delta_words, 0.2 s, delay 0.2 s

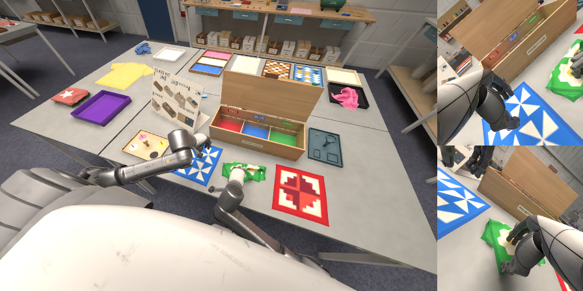R 82 721 298, 7 98 19, 34 -20 92, 47, tips 14 20 134, 25 83 135, 7 84 136, -11 84 131. L -78 640 418, 0 100 0, -50 0 -86, 49, tips 13 -18 134, 25 -83 136, 7 -84 135, -11 -84 132. Base. Head 20 54. Camera 743, 0 82 58, 100 0 0

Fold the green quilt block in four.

R left 6 down 3 near 17 tipaway 0 open 6t499493500i500500501 L right 0 open 1t500499500i500500500m500500500r500500500 B500500500
